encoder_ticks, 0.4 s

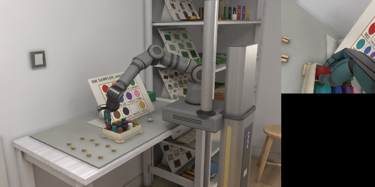R joints -39 61 42 79 -76 80 133, 350 404 71, 0 0 -100, 87 -50 0, 20, tips 13 23 104, 18 56 106, 3 55 105. Torso joints 583. Base. Camera -578 1282 559, 61 -75 -25, -78 -63 -2
1605,2747,2531,2944,1178,2957,3560,20,13,23,104,18,56,106,3,55,105,583,0,0,2048

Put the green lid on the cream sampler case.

1615,2727,2546,2951,1185,2971,3550,34,13,16,104,18,63,105,3,62,105,584,0,0,2048
